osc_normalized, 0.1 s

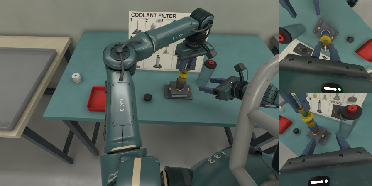R 487 -64 968, 63 54 -55, 65 -76 1, 67. L 527 41 1023, 0 0 -100, -37 93 0, 27. Base. Camera 34 207 1483, 60 4 -80, 6 -100 0

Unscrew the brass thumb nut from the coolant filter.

[-0.017, 0.067, -0.002, -0.006, 0.011, 0.038, -0.20, 0.000, 0.000, 0.000, 0.000, 0.000, 0.000, 0.66, 0.000, 0.000, 0.000]
